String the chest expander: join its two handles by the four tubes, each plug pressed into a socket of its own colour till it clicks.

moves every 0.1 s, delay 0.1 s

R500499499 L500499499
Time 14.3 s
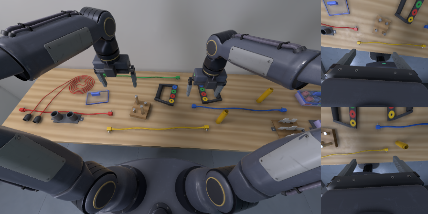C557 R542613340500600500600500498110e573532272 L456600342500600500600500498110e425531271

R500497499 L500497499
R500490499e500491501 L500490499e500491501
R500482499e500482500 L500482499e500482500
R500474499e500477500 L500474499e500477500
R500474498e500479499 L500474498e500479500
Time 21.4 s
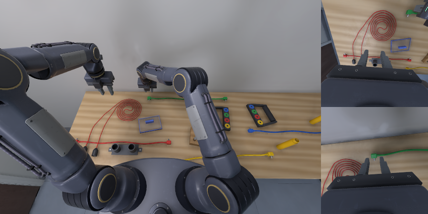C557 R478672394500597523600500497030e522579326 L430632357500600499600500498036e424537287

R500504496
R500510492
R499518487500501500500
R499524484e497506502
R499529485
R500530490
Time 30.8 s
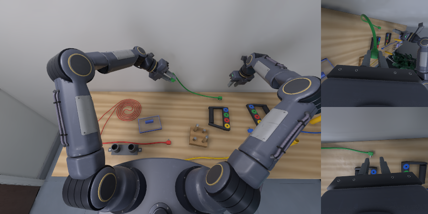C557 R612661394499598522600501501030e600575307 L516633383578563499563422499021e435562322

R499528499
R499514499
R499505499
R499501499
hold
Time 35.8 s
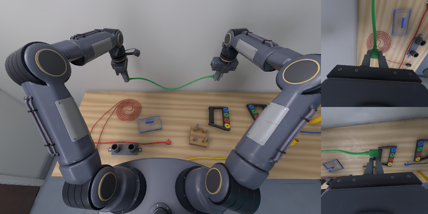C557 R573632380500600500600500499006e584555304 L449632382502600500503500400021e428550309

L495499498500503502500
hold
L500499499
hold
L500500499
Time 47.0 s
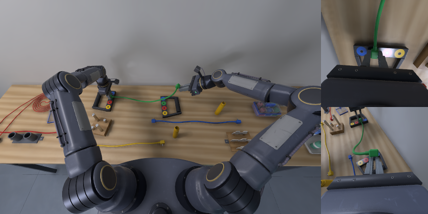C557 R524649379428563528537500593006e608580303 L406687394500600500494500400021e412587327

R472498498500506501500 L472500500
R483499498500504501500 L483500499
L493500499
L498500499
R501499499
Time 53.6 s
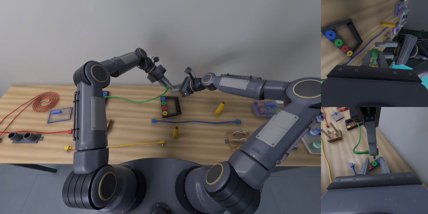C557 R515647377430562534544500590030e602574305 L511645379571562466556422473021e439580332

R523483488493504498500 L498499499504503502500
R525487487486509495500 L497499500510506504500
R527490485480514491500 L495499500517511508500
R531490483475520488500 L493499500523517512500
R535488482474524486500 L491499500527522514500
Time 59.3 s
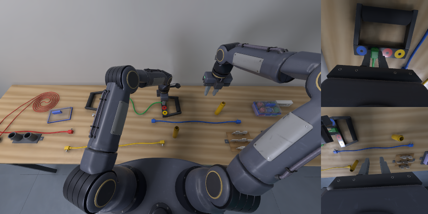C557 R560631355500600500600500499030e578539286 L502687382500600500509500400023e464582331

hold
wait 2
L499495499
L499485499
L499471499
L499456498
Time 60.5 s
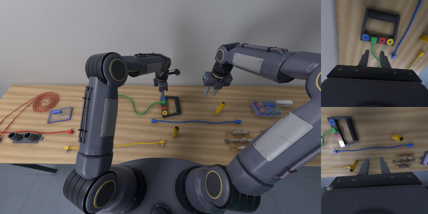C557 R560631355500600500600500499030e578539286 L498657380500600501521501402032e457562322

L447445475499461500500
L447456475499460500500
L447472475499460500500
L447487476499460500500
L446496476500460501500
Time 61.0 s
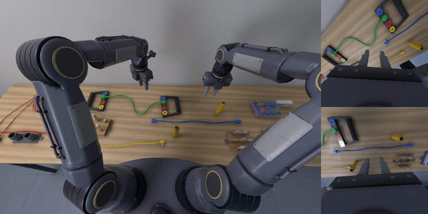C557 R560631355500600500600500499030e578540286 L472633368501600500577500437032e442542303

L449499476500462501500
L457499479500468500500
L467499485499476500500
L480500491499485500500
L493500496
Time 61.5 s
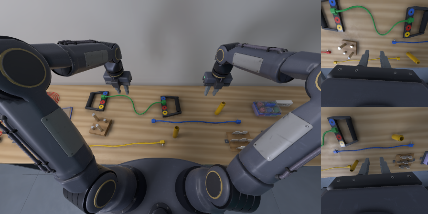C557 R560631355500600500600500499030e578540286 L450632358501600501599500490032e433535290

L499500498500499501500
hold
hold
hold
hold
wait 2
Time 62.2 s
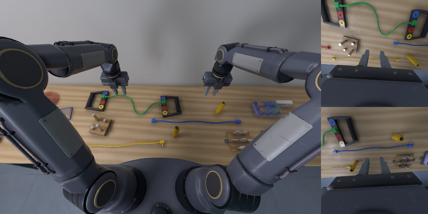C557 R560631355500600500600500499030e578540286 L447632357500600500600500498032e433535289

hold
R491500498 L493499499500500500504
R478500497 L486499499
R459499495 L481499499
R444499494 L480500499
R436499493500499500500 L486499499
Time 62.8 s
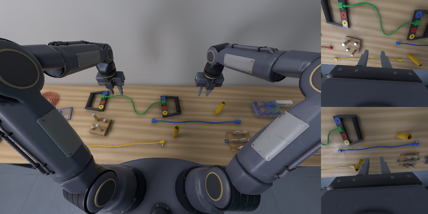C557 R551632354500600500600500498030e575539288 L442632357500600500600500498036e431535289

R433500493
R430503492
R431509493
R431524493
R431539492500499501500
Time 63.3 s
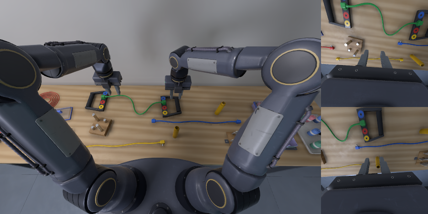C557 R512634351500600500600500499030e562541297 L439632357500600500600500498036e430535288

R439550493
R449556494501499500500e456529533
R466557496
R483552498
R496540500 L501500499
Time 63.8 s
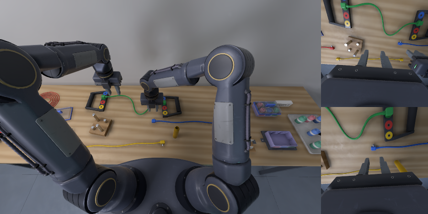C557 R487662348501600500600499501030e539553313 L439632357500600500600500498036e431535288

R501526500
R502513500
R501505499500500501500
hold
hold
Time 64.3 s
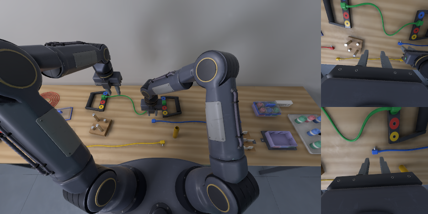C557 R486672348500600500600500501030e535559318 L439632357500600500600500498036e431535288

hold
R501499499
hold
R502499499
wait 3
R501504501
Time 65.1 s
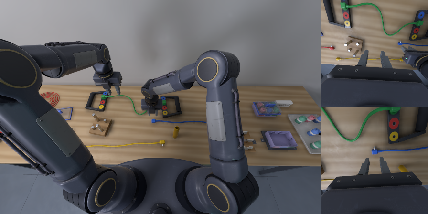C557 R486672348500600500600500501030e535559318 L439632357500600500600500498036e431535288

R501510504
R502519509500501500500
R502526511
R502530510500501500500
R501531507
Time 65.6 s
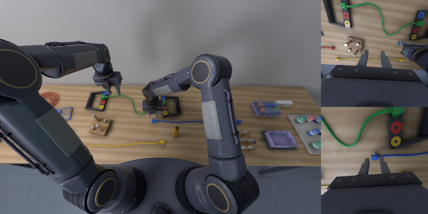C557 R487681352500600500600500500030e533565321 L439632357500600500600500498036e431535288

R501529504
R501524501
R501516500
R500509499
R500503499
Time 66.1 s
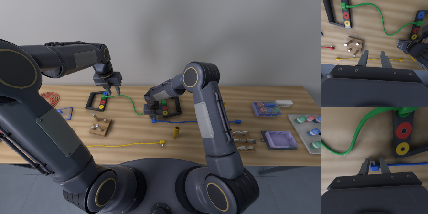C557 R487693354500600500600500499030e529574326 L439632357500600500600500498036e431535288

hold
hold
R501499499500501500470
hold
hold
hold
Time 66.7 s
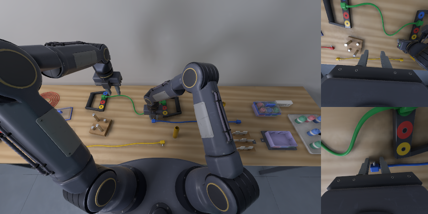C557 R487694354500600500600500498030e529575326 L439632357500600500600500498036e431535288

hold
hold
hold
hold
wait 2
R501491499 L501499499501499499500
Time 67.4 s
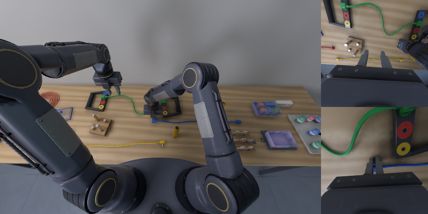C557 R487694354500600500600500498006e529575326 L439632357500600500600500498036e431535288

R502480500 L502499499501499498500
R509464501e519478492 L506498498502497495500
R519450502e530469487 L513497498504494490500
R532441503499504503500e544464483 L530495498506492486500
R540438504497510506500e554466479 L546492498506491484500
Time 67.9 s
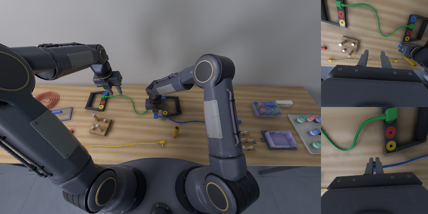C557 R492677355499600500600501498006e536565322 L443631357510599505599489505036e429535286

R545439505493518510500 L559491497505490483500
R546438506489525514500 L565490497505490482500
R545442506485529517500 L567490497505490481500
R544447506483531517500 L567489497504491481500
R541462505480531516500 L568489497503491480500
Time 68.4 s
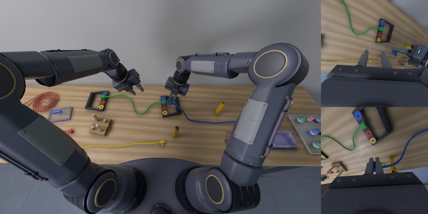C557 R515645358475596488589518458006e565551310 L474627356539590518589458519036e428533282

R535479504479530515500 L566490497503491481500
R525491504476529514500 L567491498502492481500
R515497502475527513500 L567493498502493483500
R505500500478521510500 L563500501502495487500
R501500499483515507500 L554509504501498492500
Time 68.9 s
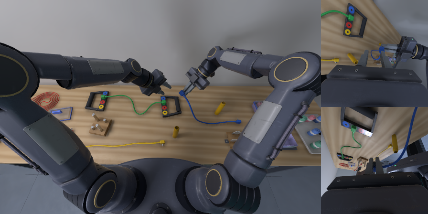C557 R528637360445580475555512417006e580555307 L505623355560575527570434528036e432534287

R499500499490508504500 L542516507
R499499499496504502500 L531520508
L518517506
R499499498 L510512504
L504505502
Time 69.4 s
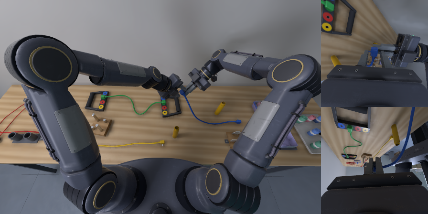C557 R528637360436571471541501409006e582559309 L525630358565571529565429529036e442540300

hold
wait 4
R498499499
hold
hold
R499500499
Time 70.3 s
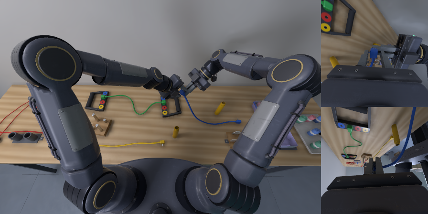C557 R528637360436571471541501409006e582559309 L526632359565571529564429529036e442541302

hold
L499500499500499500464
hold
hold
hold
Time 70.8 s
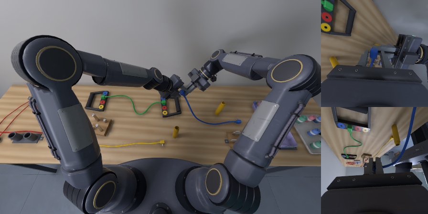C557 R528637360436571471541501409006e582559309 L526632359564571529564429529036e443541302

hold
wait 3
R499500499500500500524
hold
L500498499
hold
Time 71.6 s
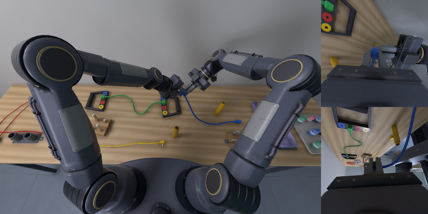C557 R528637360436571472541501409006e582559309 L526632359564571529565430530021e443541301

hold
hold
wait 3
R500498499
R503495500
R508489503
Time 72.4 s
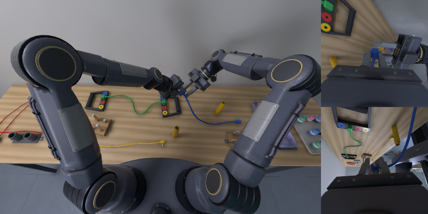C557 R528637360436571471541501409030e582559309 L526632359564571529564429529021e443541301

R514485505
R520481506501499499500
R528484502504496498500
R537490497510492496500
R548496491515487494500e514491481
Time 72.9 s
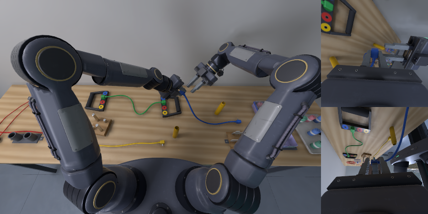C557 R537630362437572472543502410030e584557307 L526632359564571529564429529021e443541301

R558499487518482492500
R565499486520479490500
R567499486519478489500
R566500487517478489500
R568501486517477488500
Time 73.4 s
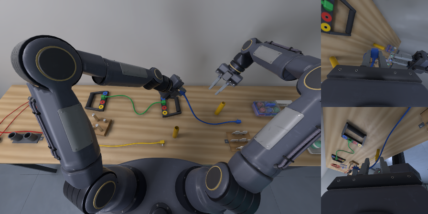C557 R567629357456588481570520432030e590551294 L526632359564571529564429529021e442541302

R567508486515476487500
R567520486514475486500
R567536486512475486500
R565548487511476486500e518511494
R558556488509478487500e521517500
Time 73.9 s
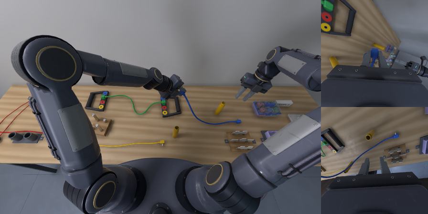C557 R599635351481598492594516469030e595549285 L526632359564571529564429529021e443541302

R543558491506483490500
R525554494504489493500
R510547497
R501534499
R499521499
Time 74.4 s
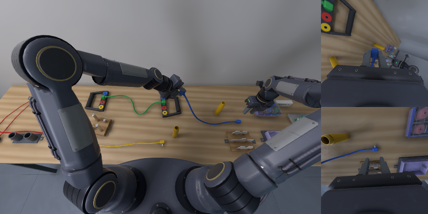C557 R623666347500600500600500500030e604558287 L526632359564571529564429529021e442541302

R498510499
hold
hold
hold
hold
hold
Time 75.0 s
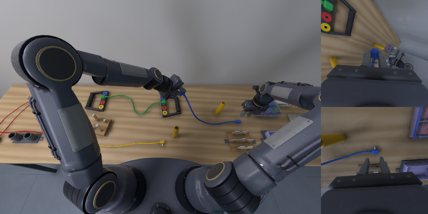C557 R622672347500600500600500499030e605561290 L526632359564571529564429529021e442541302

hold
R499498500
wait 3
R499504501
R500510504
R501518509
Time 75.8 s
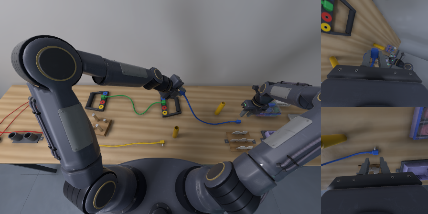C557 R622672347500600500600500499030e605562290 L526632359564571529564429529021e442541302

R501524512500499499500
R500529510
R500530507
R500527503500500500500
R500524501
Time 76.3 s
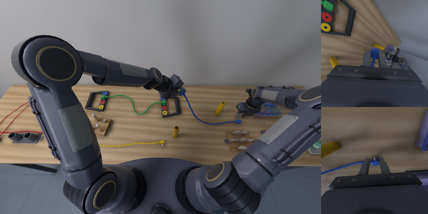C557 R623685352500600500600500500030e607572298 L526632359564571529564429529021e442541302

R500516499
R499509499
R499502499
hold
hold
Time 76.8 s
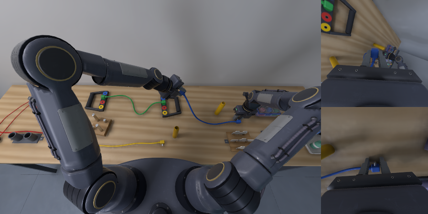C557 R623694352500600500600500500030e608577301 L526632359564571529564429529021e442541302

hold
R500499500500500500470
hold
R499499499
hold
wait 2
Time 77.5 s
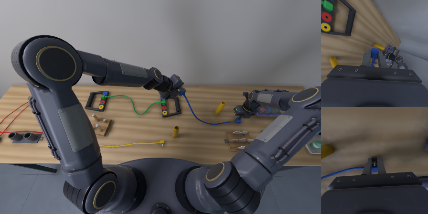C557 R623694352500600500600500500015e608578301 L526632359564571529564429529021e442541302

hold
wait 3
R499490499
R499479499 L499499499498499500500
R499463500e497479488 L498499499495496502500
R499450499e495473483 L495499499491493504500
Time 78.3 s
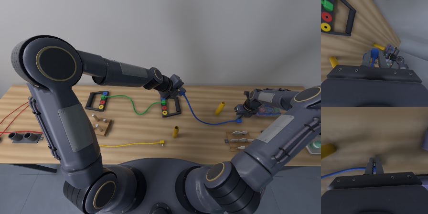C557 R623690352500600500600500500006e608575299 L526632359564571529564430530021e443541301

R500440499 L487499499488489506500
R499439499 L476499499486487506500
R497436500 L466499500485485507500
R494437500 L457499501485485507500
R484437504 L447499503486484508500
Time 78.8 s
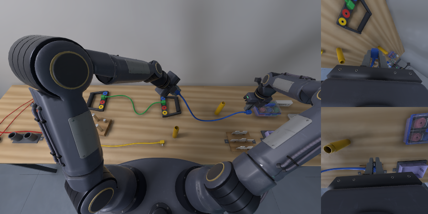C557 R623661353500600500600500500006e603559290 L517632359552582523562445557021e452536294

R473439507500501500500 L439499505487484508500
R463449511 L437499507487483509500
R458463512 L440499508488483509500
R455480513 L446499509489483510500
R454491514 L449499509490483510500e509504507
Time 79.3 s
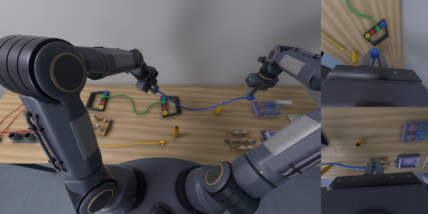C557 R609633357500600500600500499006e594548285 L489632363533593515547470583021e451535290

R455498514 L451499509491483510500e511505509
R454499513 L450499509491482510500
R454500512500501501500 L450500508492482510500
R455499513e492504515 L451499508493482510500
R460499512 L457499507494484510500
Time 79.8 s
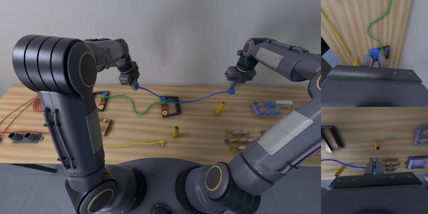C557 R586631364500600500600500499006e587547290 L462632368513599506521492597021e455537295

R467499509501500500500 L464499506495487509500
R480499505 L478499504498492505500
R491499501 L489499501499496502500
R497499500 L496499499500499501500
hold
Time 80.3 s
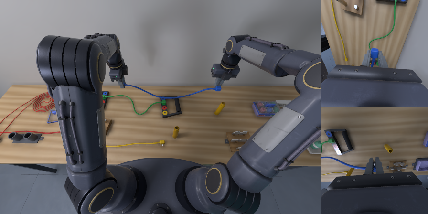C557 R572631369500600500600500498006e584548295 L447632371500600500501500600021e457540300

hold
hold
hold
hold
R501499498
hold
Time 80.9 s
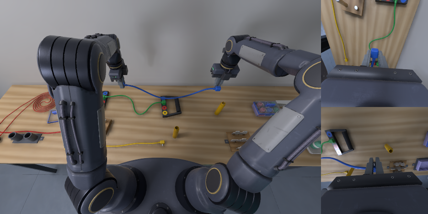C557 R572632369500600500600500498006e584548295 L447632371500600500501500600021e457540300

hold
hold
B501501500
B508505500
B520511500
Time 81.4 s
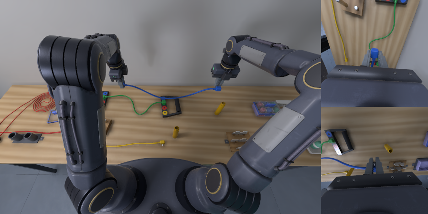C557 R572632369500600501600500498006e584548295 L447631371500600500501500600021e457540300

B529515500
R497501503 B528515500
B517509500
hold
L502496494
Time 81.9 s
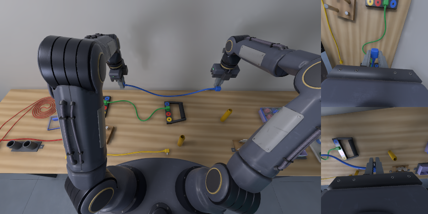C557 R572632368500600500600500498006e585548293 L447632370500600499501501600021e458541298

hold
hold
hold
hold
hold
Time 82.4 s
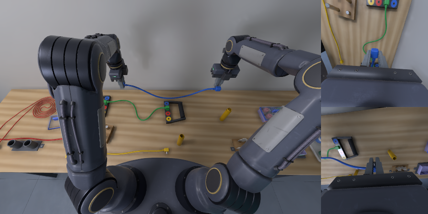C557 R572632369500600500600500498006e584548295 L447632371500600500501500600021e457541300

hold
hold
hold
R490499501499504502500 L492499503
R478499503497509505500 L482499507
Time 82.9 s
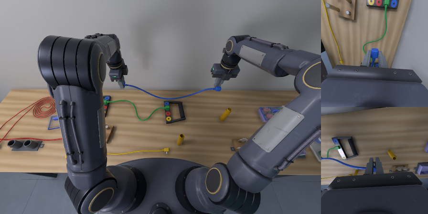C557 R572632369500600500600500498006e584548295 L447632371500600500501500600021e457541300

R460499507494515510500 L466500515
R445500511491521513500 L455501521
R436503513489525514500 L447503525
R433506513487527515500 L444508525
R432512513485527515500 L443522526
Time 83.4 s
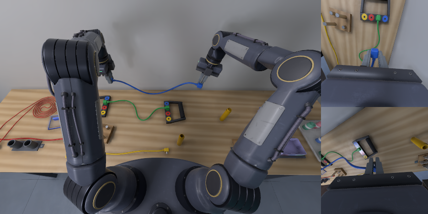C557 R547633374478597490591516463006e579553305 L426632381500600499501501600021e449547309

R434517512483526514500 L445538525
R446520510481525513500 L455550521
R459521508480525513500 L466556516
R477522504479523512500e502536521 L482557508
R491521501479521510500e508535516 L493554503
